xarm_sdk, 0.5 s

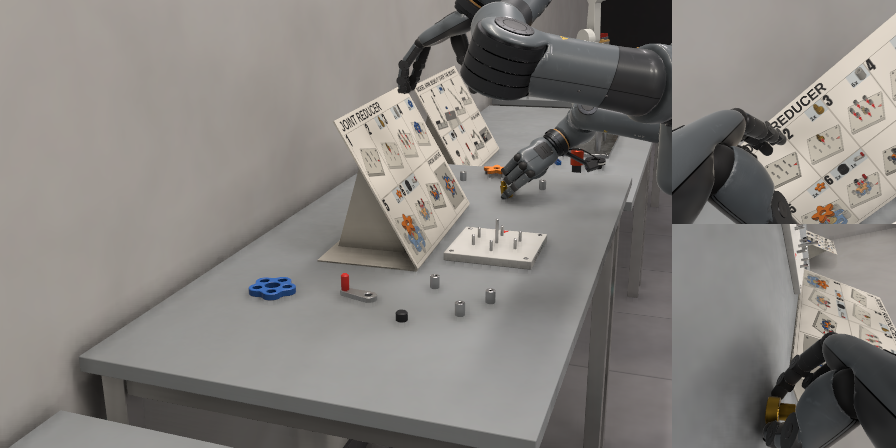R 467 -342 838, 69 -1 -72, 15 98 13, 12, tips 17 25 123, 25 62 125, 6 45 64, -14 43 56. L 503 51 1134, 0 0 -100, -100 0 0, 96, tips 17 13 122, 29 -106 123, 6 -107 125, -18 -107 121. Camera 48 1517 1373, 39 -87 -31, -91 -40 -3
right.set_servo_cartesian([467.4, -341.9, 838.4, 169.4, 43.0, 164.0])
right.set_gripper_position(110)
right.move_thumb(16.6, 24.6, 123.4)
right.move_index(24.9, 62.2, 125.0)
right.move_middle(5.6, 44.8, 63.6)
right.move_ring(-13.6, 42.9, 56.2)
left.set_servo_cartesian([502.8, 51.1, 1134.1, 180.0, 0.0, -90.0])
left.set_gripper_position(850)
left.move_thumb(16.9, 12.7, 122.0)
left.move_index(29.1, -106.0, 123.5)
left.move_middle(5.6, -106.9, 124.6)
left.move_ring(-18.0, -107.0, 121.0)

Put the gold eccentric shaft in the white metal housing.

right.set_servo_cartesian([467.4, -342.4, 838.3, 169.4, 42.9, 163.9])
right.set_gripper_position(212)
right.move_thumb(16.5, 15.9, 123.5)
right.move_index(26.1, 74.2, 125.0)
right.move_middle(5.6, 44.3, 67.1)
right.move_ring(-13.6, 41.9, 59.7)
left.set_servo_cartesian([502.8, 51.0, 1134.1, 180.0, 0.0, -90.0])
